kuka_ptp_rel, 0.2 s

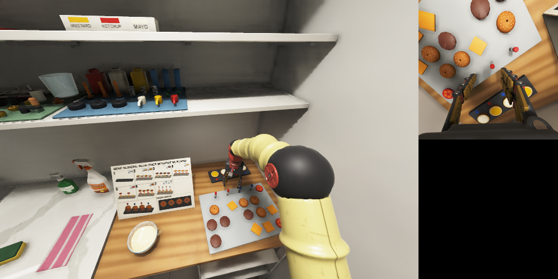R joints -3 10 28 89 0 53 26, 601 31 106, 1 0 -100, 40 92 0, 65. Torso joints 198. Base. Camera 66 189 807, 82 -3 -57, -4 -100 0

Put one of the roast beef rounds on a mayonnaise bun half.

PTP_REL {A1 2.40, A2 -5.50, A3 1.84, A4 6.34, A5 0.22, A6 -2.70, A7 -1.56}
